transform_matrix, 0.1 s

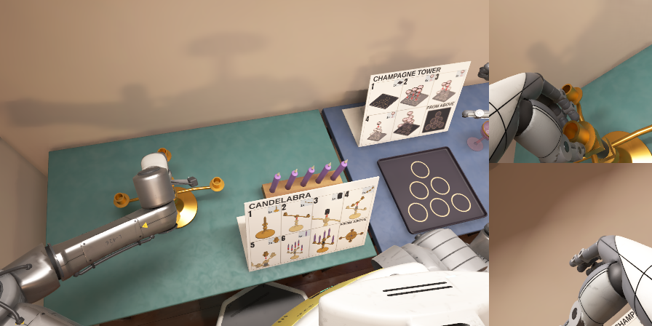R 316 -594 558, 86 51 -11, 51 -80 30, 104, tips 9 -10 133, 25 112 135, 7 113 135, -11 113 131. L 600 129 253, 0 0 -100, -98 20 0, 28, tips 14 -26 135, 26 -73 136, 7 -68 136, -11 -44 71. Base. Camera 185 170 1123, 36 -28 -89, -50 -86 7
right matrix: -0.060 0.514 0.855 0.316 0.316 -0.803 0.505 -0.594 0.947 0.301 -0.115 0.558; gripper: 0.104; thumb: 0.009 -0.010 0.133; index: 0.025 0.112 0.135; middle: 0.007 0.113 0.135; ring: -0.011 0.113 0.131
left matrix: -0.201 -0.980 0.002 0.600 -0.980 0.201 -0.001 0.129 0.001 -0.002 -1.000 0.253; gripper: 0.028; thumb: 0.014 -0.026 0.135; index: 0.026 -0.073 0.136; middle: 0.007 -0.068 0.136; ring: -0.011 -0.044 0.071
base: 0.000 0.000 0.000

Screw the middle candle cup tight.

right matrix: -0.061 0.514 0.856 0.316 0.318 -0.803 0.505 -0.593 0.946 0.303 -0.114 0.558
left matrix: -0.302 -0.953 0.000 0.600 -0.953 0.302 0.000 0.129 0.000 -0.001 -1.000 0.252; gripper: 0.007; thumb: 0.016 -0.049 0.128; index: 0.025 -0.063 0.133; middle: 0.007 -0.063 0.132; ring: -0.011 -0.044 0.068
